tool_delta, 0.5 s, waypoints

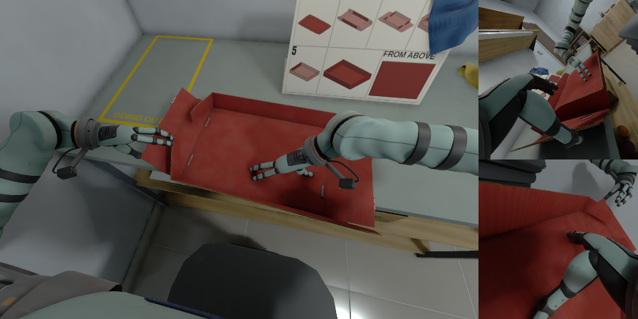R 94 461 184, 0 100 1, -100 0 2, 81, tips 11 -32 88, 23 117 86, -4 125 89. L -222 372 226, 51 86 7, -85 51 -12, 81, tips 13 7 103, 18 -90 104, 3 -89 106. Base. Head 12 48. Camera 1237, -5 89 46, 100 5 0

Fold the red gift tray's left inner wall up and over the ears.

R500499509501501502499t501501501i500500500m495485511 L500491497500500500500t500499500i500499499m500500500 E499500
